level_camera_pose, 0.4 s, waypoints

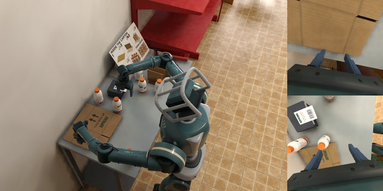R -140 1341 1107, 0 100 0, 92 0 -40, 83. L -396 1515 817, 0 100 0, 91 0 -41, 61. Base. Camera 2432, -1 78 63, 100 1 0
R465835527500600500592500460083 L401879454500600500591500459061 B500500500

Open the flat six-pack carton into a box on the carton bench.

L401885455499600500591501459061 B499500500
